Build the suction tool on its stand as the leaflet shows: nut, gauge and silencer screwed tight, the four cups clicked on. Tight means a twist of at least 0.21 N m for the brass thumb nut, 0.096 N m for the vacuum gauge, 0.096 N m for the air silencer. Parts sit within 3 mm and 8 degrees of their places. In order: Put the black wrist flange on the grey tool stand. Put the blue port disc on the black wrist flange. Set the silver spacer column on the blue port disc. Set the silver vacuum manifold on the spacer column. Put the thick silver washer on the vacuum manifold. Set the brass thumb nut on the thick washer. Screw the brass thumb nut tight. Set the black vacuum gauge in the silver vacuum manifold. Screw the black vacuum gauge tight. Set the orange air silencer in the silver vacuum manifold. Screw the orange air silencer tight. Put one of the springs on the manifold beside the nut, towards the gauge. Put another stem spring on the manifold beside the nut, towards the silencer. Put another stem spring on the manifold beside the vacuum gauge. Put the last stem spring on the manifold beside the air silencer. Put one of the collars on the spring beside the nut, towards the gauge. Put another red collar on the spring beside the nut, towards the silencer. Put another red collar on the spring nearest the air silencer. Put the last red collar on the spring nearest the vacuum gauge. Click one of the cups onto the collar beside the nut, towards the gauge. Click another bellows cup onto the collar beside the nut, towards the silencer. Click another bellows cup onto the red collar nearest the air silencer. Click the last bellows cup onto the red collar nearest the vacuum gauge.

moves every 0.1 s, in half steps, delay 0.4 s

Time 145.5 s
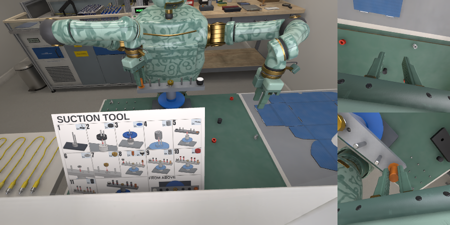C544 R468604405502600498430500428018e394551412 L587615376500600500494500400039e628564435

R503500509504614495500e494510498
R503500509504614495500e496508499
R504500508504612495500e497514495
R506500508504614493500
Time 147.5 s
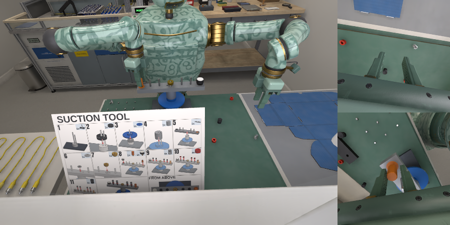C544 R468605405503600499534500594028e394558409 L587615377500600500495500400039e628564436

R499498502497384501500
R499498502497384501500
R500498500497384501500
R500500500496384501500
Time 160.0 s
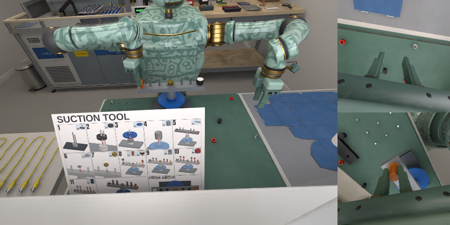C544 R467605405502600499534500594018e394557410 L587615377500600500495500400039e628564436

R499500502500492500500
R499500502497452501500
R500500500497410501500
R500498500497388501500
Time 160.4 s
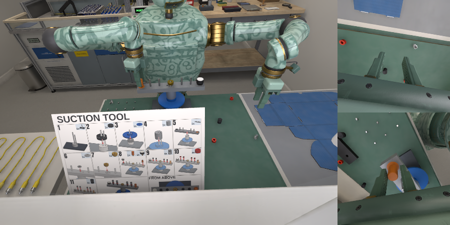C544 R468605405503600499534500594028e394557410 L587615377500600500495500400039e628564436

R500498500497384501500
R499500502497384501500
R499500502497384501500
R499498502497384501500
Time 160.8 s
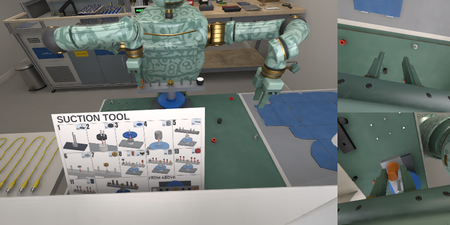C544 R468605405503600499490501599028e394556410 L587615377500600500494500400039e628564436

R500498500497386501500
R500498500496384501500
R499500502496384501500
R499500502497384501500
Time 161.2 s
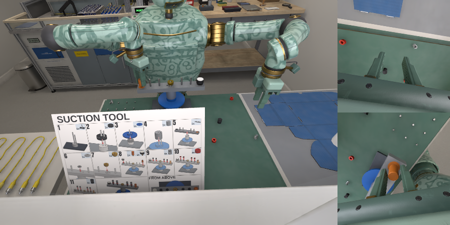C544 R468605405503600499417503556028e394554411 L587615377500600500494500400039e628564436

R499498502497384501500
R500498500497384501500e502484507
R500498500497384501500
R499500502497384501500
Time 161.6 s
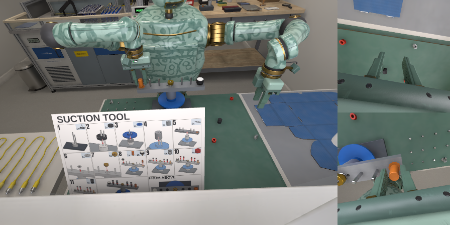C544 R468605405503600499404502473028e394553412 L587615377500600500494500400039e628564436

R499500502497384501500
R500500500497386501500
R500498500497386501500
R499498502497384501500
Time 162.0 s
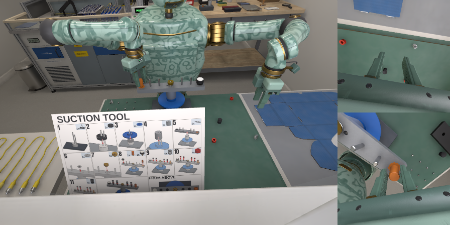C544 R468605405503600499458500409028e394550413 L587615377500600500495500400039e628564436

R499498502497384501500
R499500502497384501500
R502500501497384501500
R500498500497384501500
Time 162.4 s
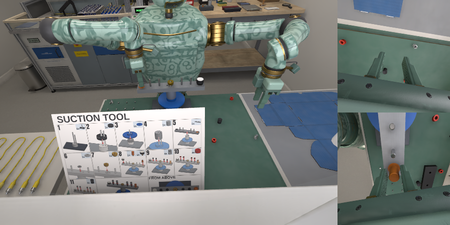C544 R468605405503600499542498409028e394550413 L587615377500600500494500400039e628564436

R499498502497384501500
R499500502497384501500
R499500502497392501472e503490505
R500498500497434501500
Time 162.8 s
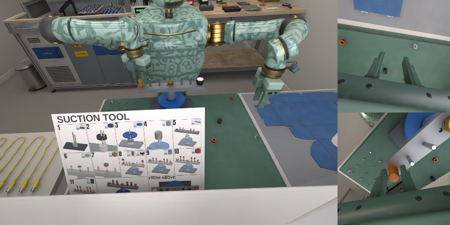C544 R468605405503600499596497474028e394549414 L587615377500600500494500400039e628564436

R500498500499476502500
R503498503500496500500
R503498503501508498500
R503498503501548498500
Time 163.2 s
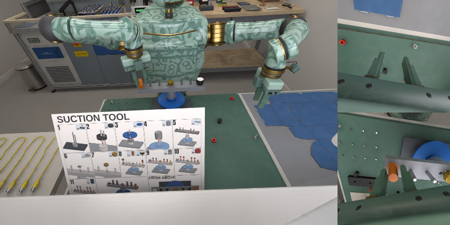C544 R467605405503600499586498551019e394547415 L587615376500600500494500400039e628564435

R503498503501592498500
R503498503503614497500
R503498503503618497500
R503498503504618495500e496504501
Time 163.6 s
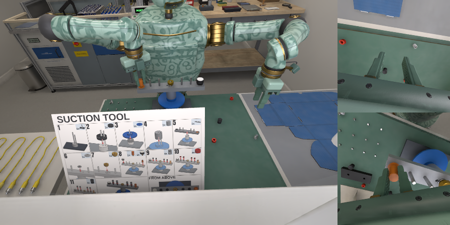C544 R467605405502600499587499549019e394547414 L587615376500600500494500400039e628564436

R503498503504618495500
R501498503502618494500
R501498503502618494500
R501498503502618494500
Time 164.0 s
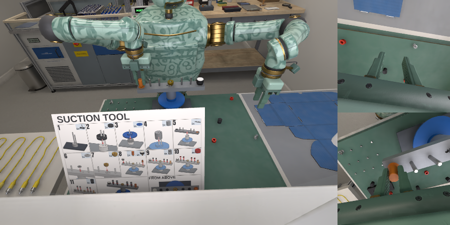C544 R467605405501600498595498470019e395548414 L587615376500600500495500400039e628564436

R501498503502618494500
R501498503501618496500e496508499
R501498503501618496500
R501498503501618496500
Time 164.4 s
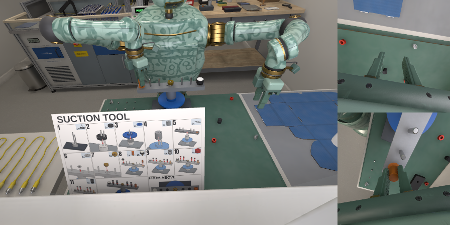C544 R468605405501600499539499408019e395550413 L587615376500600500495500400039e628564436

R501498503501618496500e498506499
R501498504501618496500
R501498504503618497500
R503498505503616497500
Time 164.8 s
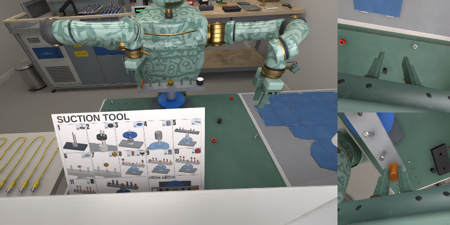C544 R468605405502600499455500411019e394551412 L587615376500600500494500400039e628564436

R503498505503616497500
R503498505504618495500e494508500
R503498505504618495500
R503498505504616495500
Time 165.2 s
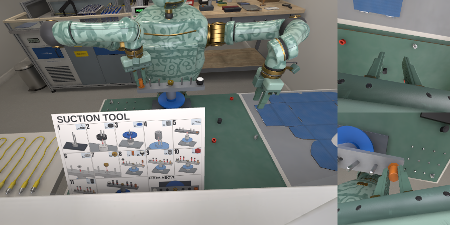C544 R467605405502600498403501477019e394553412 L587615376500600500494500400039e628564436

R503498503502616494500
R503498503502618494500
R503498503502618494500
R503498503502618494500
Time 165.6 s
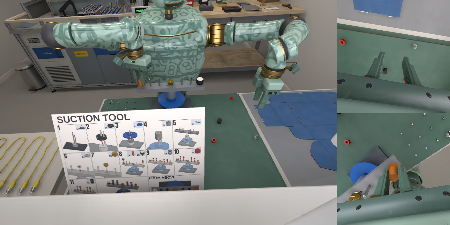C544 R467605405501600498420502560019e394554411 L587615376500600500494500400039e628565435

R503498503501608496500e501508498
R503498503501568496500
R503498503501526498500
hold
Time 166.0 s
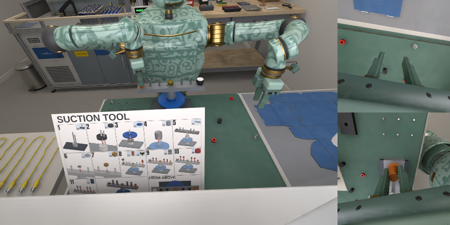C544 R467605405502600499494501600019e394557410 L587615376500600500494500400039e628565435

hold
R503498503499500497510
hold
hold
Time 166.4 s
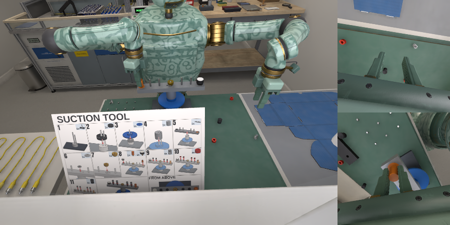C544 R467605405502600499534500594019e394557410 L587615376500600500495500400039e628564436

hold
R500500500500492500500
R500500500499452502500
R499498502497410501500
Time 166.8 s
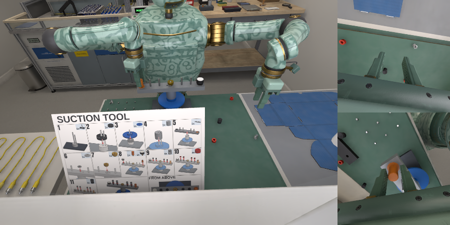C544 R468605405503600498534501594029e394558410 L587615377500600500495500400039e628564436

R499498502497388501500
R499500502497384501500
R500500500497384501500
R500498500497384501500
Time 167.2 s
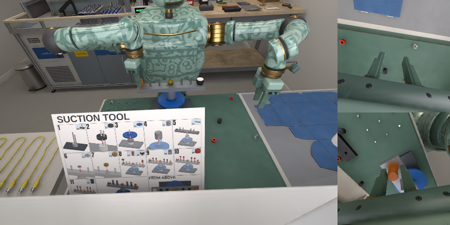C544 R468605405503600499511501599029e394557410 L587615377500600500495500400039e628564436

R499498502497384501500
R499500502497384501500
R500498500496384501500
R500498500496384501500
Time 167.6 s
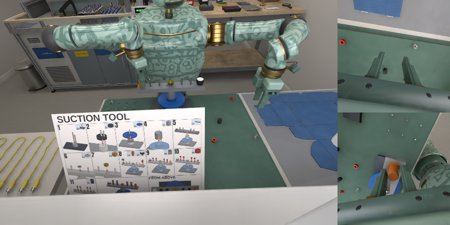C544 R468605405503600499431503573029e394555411 L587615377500600500494500400039e628564436

R499500502497384501500e498486508
R499500502497386501500
R500498500497386501500
R499498502497384501500
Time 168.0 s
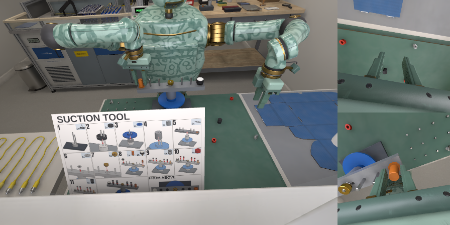C544 R468605405503600498400503494029e394553412 L587615377500600500494500400039e628564436

R499498502497384501500
R500498500496384501500
R500500500497384501500
R499500502497384501500
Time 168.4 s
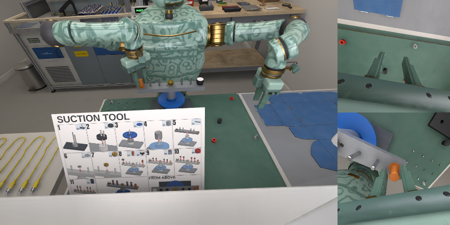C544 R468605405503600499439501421029e394551413 L587615377500600500494500400039e628564435

R499498502497384501500
R499498502497384501500e503488505
R500498500497384501500
R502500501497384501500
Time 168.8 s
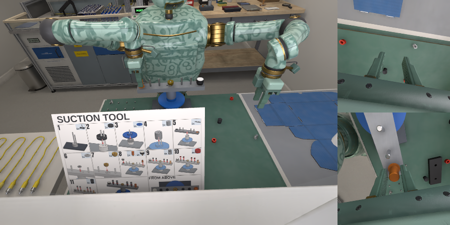C544 R468605405503600499522498402029e394550413 L587615377500600500495500400039e628564435

R499500502497384501500
R500498500497384501500
R499498502497384501500
R499500502497392501471
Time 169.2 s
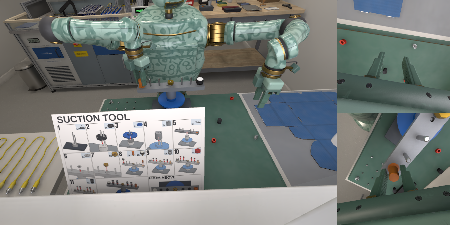C544 R468605405503600499588497453029e394549414 L587615377500600500495500400039e628564436

R500500500497432501500
hold
hold
R501498503500508500500
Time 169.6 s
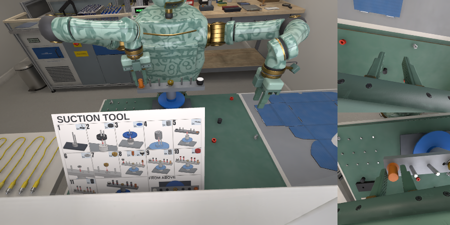C544 R468605405503600499593497537029e394548414 L587615377500600500494500400039e628564436

R501498503501548498500
R503500503501592498500e497498501
R504500501503614497500
R504500501503618497500
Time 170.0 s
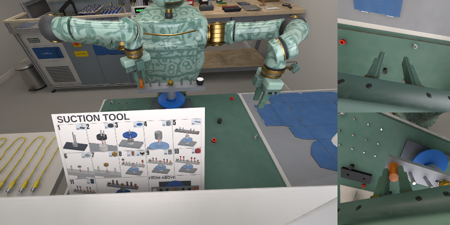C544 R467605405502600499584499554018e394548414 L587615377500600500494500400039e628564436

R501500503504618495500
R501500503504618495500
R501500503502616494500
R501500503502616494500e493506502
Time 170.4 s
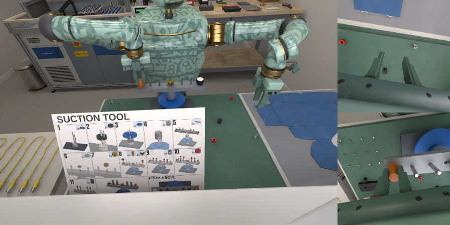C544 R467605405501600498600498491018e395548414 L587615377500600500494500400039e628564436

R501500503502616494500
R501500503502616494500
R501500503501616496500
R501500503501616496500
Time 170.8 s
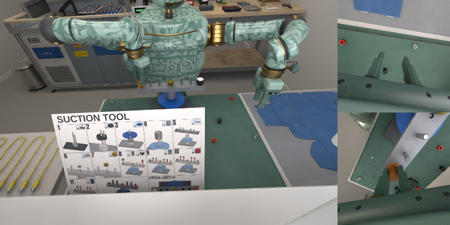C544 R468605405501600499557498418018e395549413 L587615376500600500495500400039e628564436

R501500503501616496500
R501500503501616496500e498506499
R501500503503616497500
R501500504503614497500
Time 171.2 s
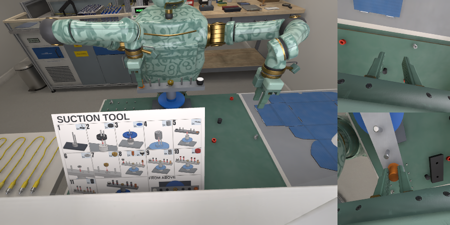C544 R468605405502600499474500403018e394551413 L587615376500600500494500400039e628564435

R501500504503616497500
R503500505503616497500
R503500505504616495500e499510497
R503500505504616495500
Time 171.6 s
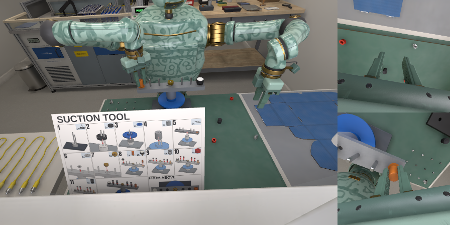C544 R468605405502600498410501457018e394552412 L587615377500600500495500400039e628564436

R503500503504618495500
R502500501502618494500
R500500500502618494500e494512500
R500500500501618496500
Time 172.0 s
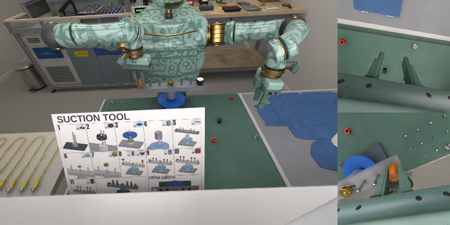C544 R467605405501600498409502540019e395554411 L587615376500600500494500400039e628564436

R499500502501618498500
R499500502501610498500
R499500504501570498500
R499500504500526500500
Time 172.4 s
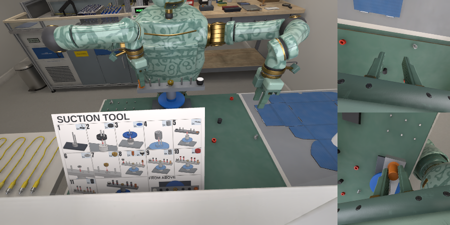C544 R468605405502600499472501596019e394556410 L587615377500600500495500400039e628564436

hold
hold
R499500504500502500514
hold
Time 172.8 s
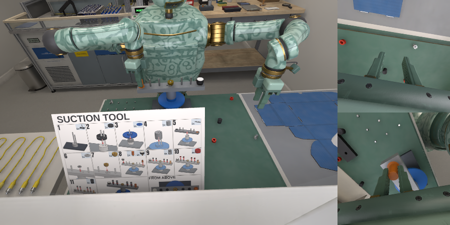C544 R468605405503600499533500594019e394558409 L587615376500600500495500400039e628564436

hold
hold
hold
hold
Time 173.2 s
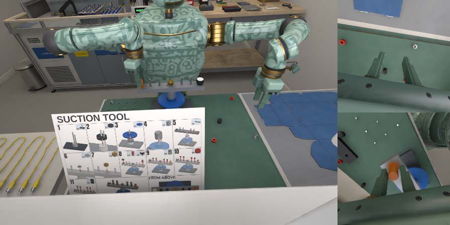C544 R468606405503600499534500594032e394558409 L587615377500600500494500400039e628564436

R499482502 L495492488499498502500
R496464501 L492488472501492504500
R479450487 L484496443501478511500
R458444472501500503500 L478506418498462518500
R438464456 L472514401494448525500
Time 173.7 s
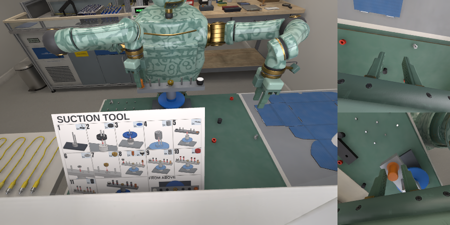C544 R468604405503600499534500594032e394558410 L587615376499600499495499400039e627564435

R428490450501500504500 L472520397491440529495
R443510461 L474524395488434532500
R467518477 L478524397484430531496
R486514491 L482524398478428529500
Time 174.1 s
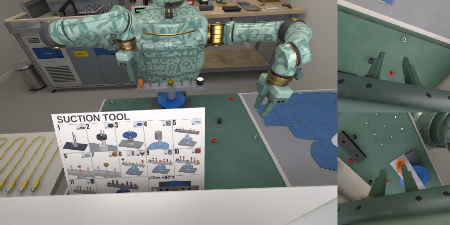C544 R460594400502600499534500594032e389553416 L583616359488599497521500402039e621566425

R494504498499500502500 L482522396475426526500
L486522397472426523500
L489524394469428520500
L492526393466430515500
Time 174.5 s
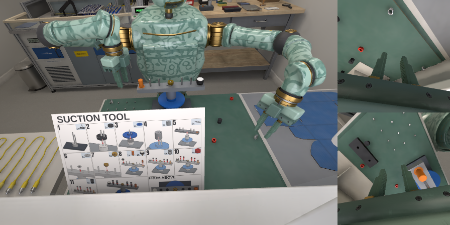C544 R452597394501600499534500594032e384556419 L578621337473593477566500425030e616574417

L492528393467434511500
L492526397471444506500
L496526406476454503500
L499520430483472501500
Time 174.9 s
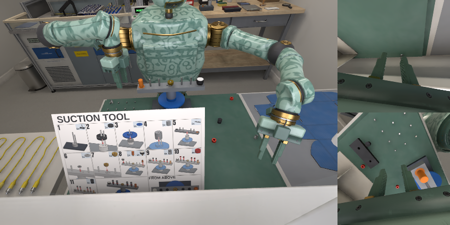C544 R451597394500600499534501594032e384555419 L575627314482582446595500469030e610582411

L501514456492486500500
L502506480
hold
hold
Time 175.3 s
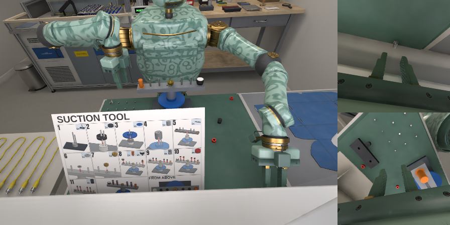C544 R451597393500600499534501594032e385555419 L574633295500572430600501500030e594588402

L499498502498500499500
hold
L500498500
hold
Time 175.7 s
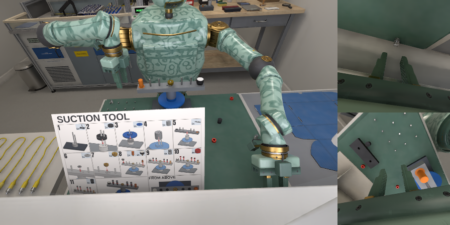C544 R451597394500600499534501594032e385555419 L575633292502571429600500503030e591589400

hold
hold
hold
L501508498
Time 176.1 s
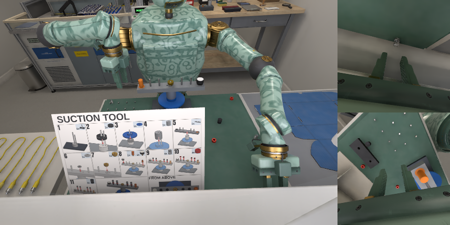C544 R451597394500600499534501594032e384555419 L575633292502570429600500503030e591589400

L501522496
L501534496
L501538498
L500532500
L499520502
L499508502
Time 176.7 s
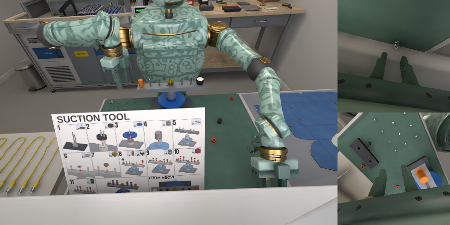C544 R451597394500600499534501594032e384555419 L575638291502570429600500503030e589591400

hold
hold
L501498503501500498470
hold
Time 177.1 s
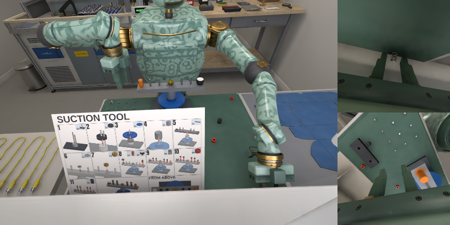C544 R451597394500600499534501594032e384555419 L575643291502570429600500503030e587594400

L500498500500500500500
hold
hold
hold
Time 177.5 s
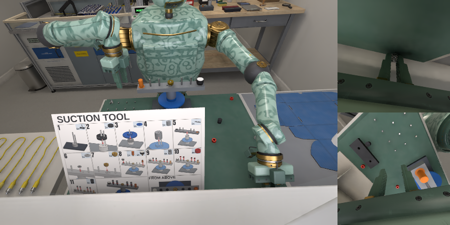C544 R451597394500600499534501594032e384555419 L575643291502571429600499503012e587594400

L498490512500502500500
L495480528500504500500
L488468553500518500500
L476460576500536500500
L465456592500550500500
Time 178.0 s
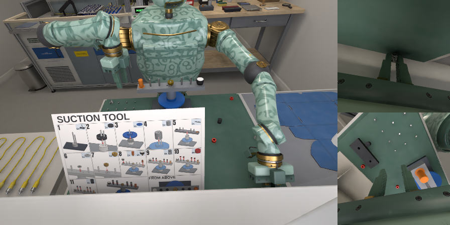C544 R451597394500600499534501594032e384555419 L574643291502571429600500502012e589594400

L454454594502560501500
L447454596502568501500
L442454597501574503500
L440454598499580502500
